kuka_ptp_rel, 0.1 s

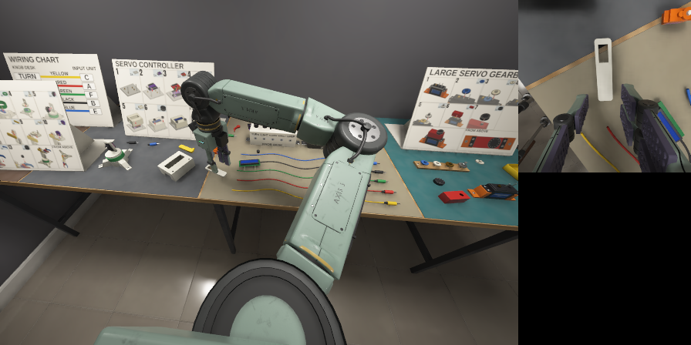R joints 32 101 -78 110 -75 98 16, 638 185 58, 0 -1 -100, 90 -44 0, 38. Torso joints 574. Base. Camera 234 8 481, 66 7 -75, 10 -99 0

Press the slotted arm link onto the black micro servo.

; hold
